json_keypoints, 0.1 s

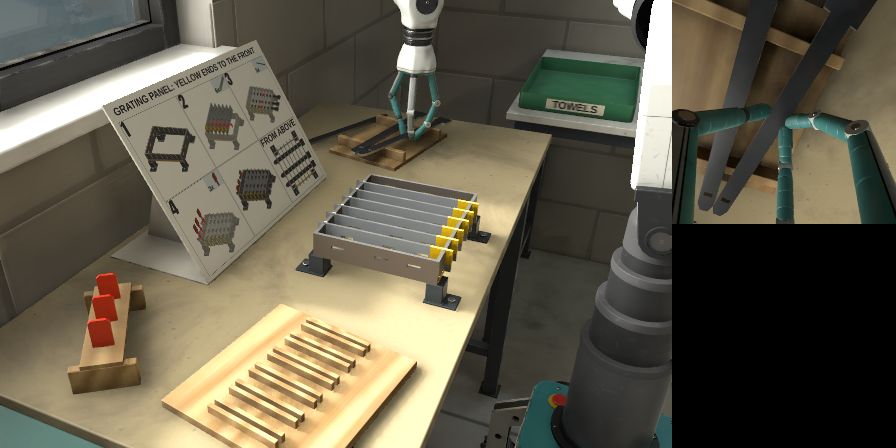R 518 -262 34, 0 0 -100, -95 31 0, 11, tips 0 -21 199, 1 6 198, -7 6 197. Base. Camera 76 1022 569, 38 -78 -49, -90 -44 0
{"arm": {"points": [518.6, -262.1, 154.4, 533.1, -267.4, 34.3, 503.3, -257.5, 34.4], "thumb": [0.0, -21.2, 198.7], "index": [1.1, 5.8, 198.4], "middle": [-7.0, 6.0, 196.8]}, "base": [0.0, 0.0, 0.000]}

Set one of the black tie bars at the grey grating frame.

{"arm": {"points": [519.1, -262.2, 158.0, 533.3, -267.4, 38.0, 504.2, -257.7, 38.0], "thumb": [0.0, 1.0, 191.3], "index": [-17.9, -14.2, 186.4], "middle": [9.6, -6.1, 188.6]}, "base": [0.0, -0.1, 0.000]}
